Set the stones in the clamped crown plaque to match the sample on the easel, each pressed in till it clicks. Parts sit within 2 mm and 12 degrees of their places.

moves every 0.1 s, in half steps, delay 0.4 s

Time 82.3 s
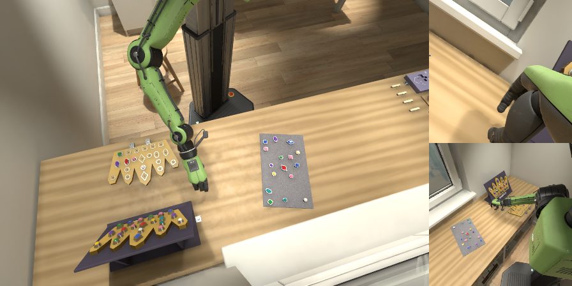C565 R494706298515595471527468409014t515526624i515568625m507543574r490540566e444635390

R610492477510508503500
R609488480512506503500
R608484481514504505500
R605480481515502504500
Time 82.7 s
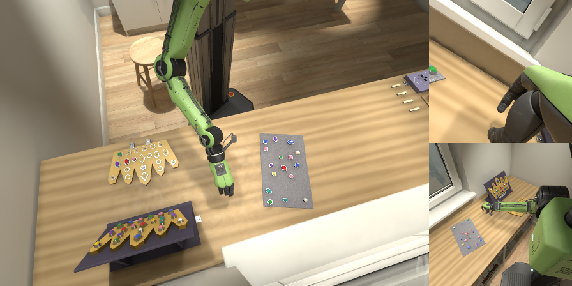C565 R520706293512596473521471407014t515526624i515568625m507543574r490540566e464647388

R606474483517502503500
R604468484520500503500
R595466485520500503500
R584470486520498503500
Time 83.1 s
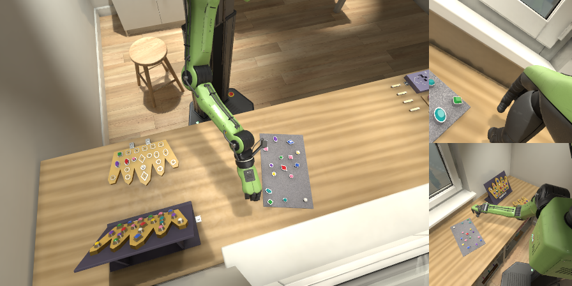C565 R542703289509598483519482404014t515526624i515568625m507543574r490540566e488649382

R565474490514498502500
R546476496510498500500
R523488501
hold
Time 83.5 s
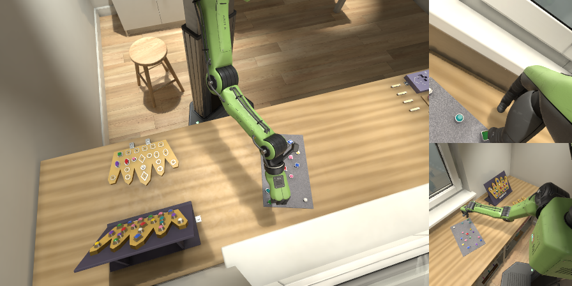C565 R560697287507600496520494402014t515526624i515568625m507543574r490540566e509642373

hold
hold
hold
hold
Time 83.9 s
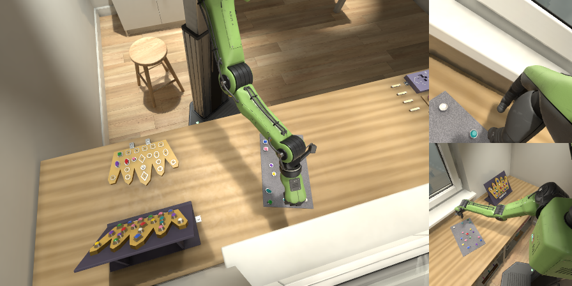C565 R566694287506600500520499402014t515526624i515568625m507543574r490540566e515638371

R500508500e502506499
R500526500e502522499
R500542500e502536499
R500550500e503540498
R502544499e502538499
R500540500e502538499
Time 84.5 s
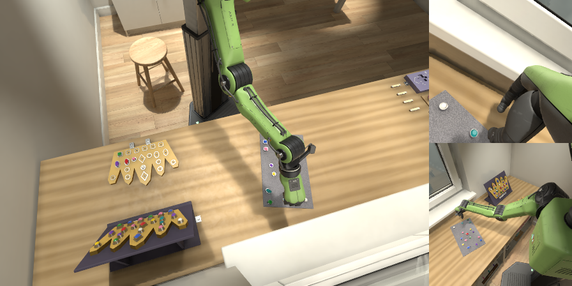C565 R566697287507600500520499402014t515526624i515568625m507543574r490540566e515640371

R500534500e500540500
R500520500e497536500
hold
hold
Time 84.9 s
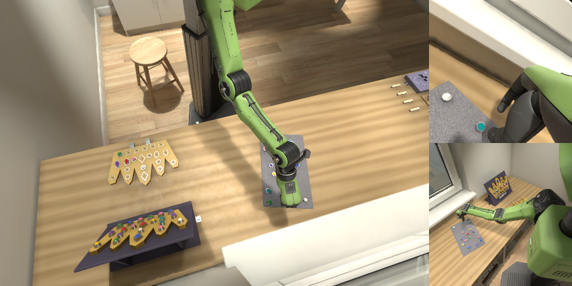C565 R566707287507600500520499402014t515526624i515568625m507543574r490540566e515648371

hold
hold
R507516503502500499500
R514530502503498498500
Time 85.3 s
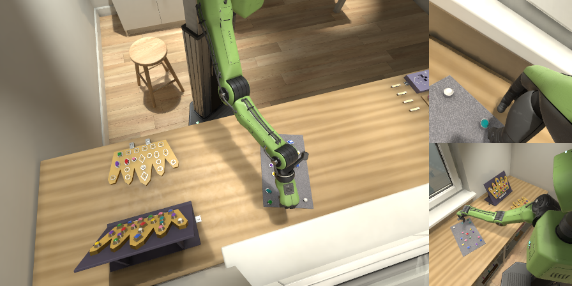C565 R566709287507600500520499402014t515526624i515568625m507543574r490540566e515653371

R511532502
R506526501t500501500i500498500
R501520502499500498500t500503500
R500512500t500501500
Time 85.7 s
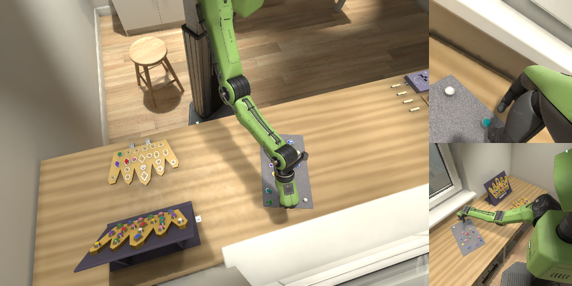C565 R567712287507600501521500402014t515526624i515568625m507543574r490540566e517652370

Rt500502500i500498500
Rt500506499i500494499m500500498r500500498
Rt500501500i500499500m499500500r500500501
Rt500504499i500496499m500500499r500500499
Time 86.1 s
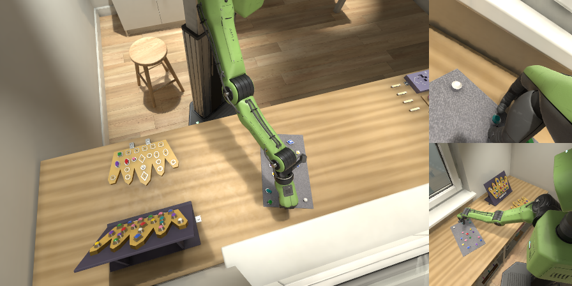C565 R568717287508600501521500402012t515528624i516566625m507543574r490540566e518651370

R500500500500500500500t500500501i500500501m500500501r500500501
Rt500502501i500498501
Rt500502501i500498501
Rt500504500i500495500
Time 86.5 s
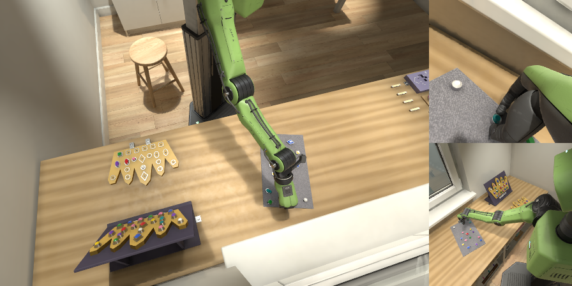C565 R568717287508600501521499402007t515531624i516563625m506543573r490540565e518651370

Rt500505500i501494500
R500502500t500503499i501496499
Rt500508497i501492497m500500498r500500498
Rt501511496i501489496m500500497r500500497
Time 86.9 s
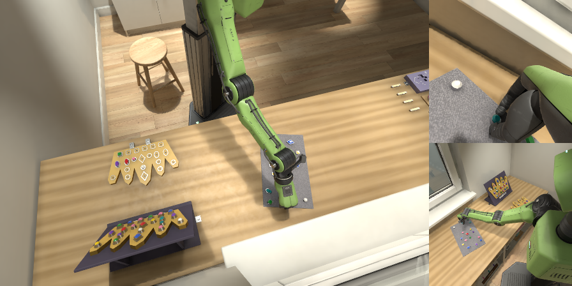C565 R568717287508600501521499402004t515533625i515561626m506543574r490540566e518651370

Rt501509497i501491497m500500497r500500497
Rt501505498i501495498m500500497r500500497
Rt501504499i501496499m500500497r500500497
R500498500m500500497r500501498
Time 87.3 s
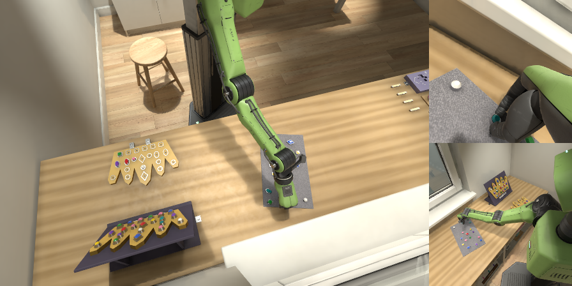C565 R568717287508600501521499402003t515534624i516560626m507543572r490540564e518651370

R501486502
R500472500498500501500
R489468498488498497500
R473472497478496494500
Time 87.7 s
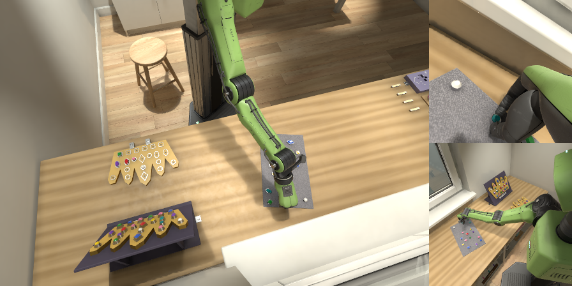C565 R568717287508600501521499402004t515533624i516560626m507543569r490541560e518651370

R457476499471496491500i500495498
R443476499469494491500t500506499i500494498m500501499r500500499
R427486506467494489500t501507498i501493498r500501499
R417490511469492491500t501509498i501492498m500501498r500501498
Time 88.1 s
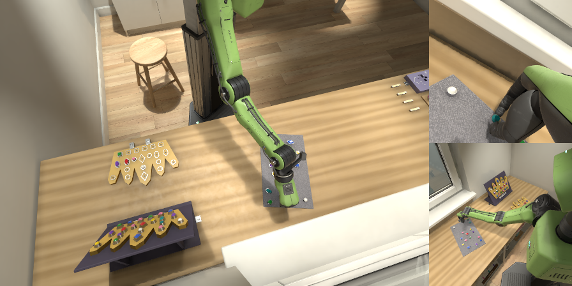C565 R566711286510599493522491403003t515534624i516560626m507543568r490541560e512656373

R406496516471490491500t501509497i501491497m500500497r500501498
R401498520474488492500t501510497i502490497m500500497r500501498
R399500521478486494500r500501498
R399500521482484496500
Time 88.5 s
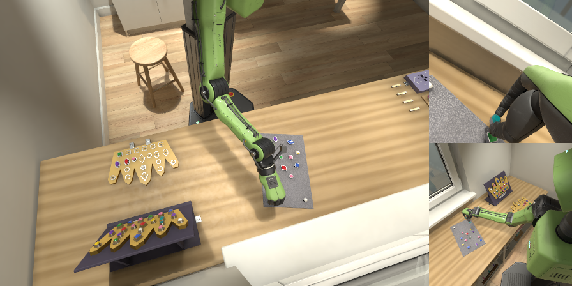C565 R551707286518594472525468409004t515534624i516560626m507545567r490542559e491664381

R399500521488482497500m500501499
R402498522492480499500
R405498522496478501500
R405498522500478500500t501507498i500494498
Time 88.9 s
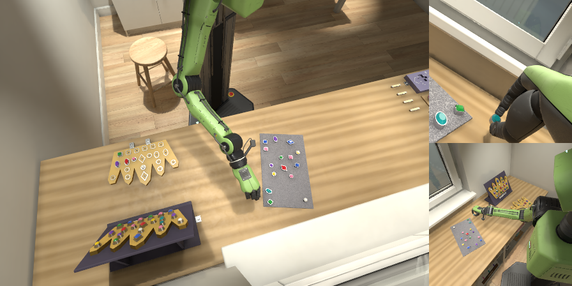C565 R528706291526587459534451419003t515534624i516560626m507545564r490543556e465661386

R403500523504478502500t501506498m500499501r500499501
R403500523506478505500t501504499i500496499m500499502r500499502
R406498521510478507500t501505499i501495499m500499503
R410494518510480507500t501506498i501494498
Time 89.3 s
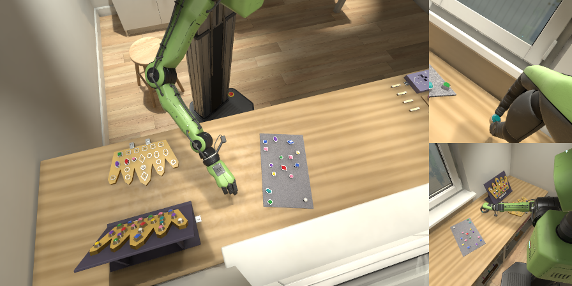C565 R510706295532586460545449426004t515534624i516560626m507546563r490543556e445648386

R416494517511482509500t500507498i501492498m499500500
R420496516511484509500t500506498i501493498m500500499r500500499
R426496517513486508500t500507498i501493498
R430496519514488509500t501504499i501496499
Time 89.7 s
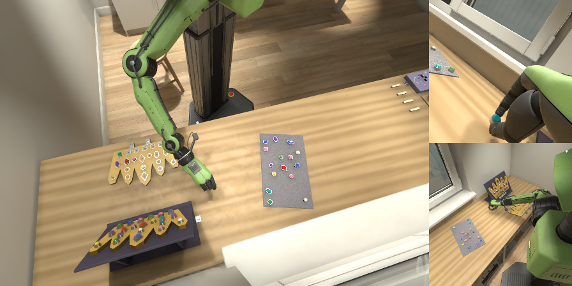C565 R488705300534590473560457432004t516534624i516560626m507544566r490542558e434633383

R432498522514490509500m500500501r500500501
R433500524513490511500m500500502r500499502
R434502528513490511500
R435502530513492511500
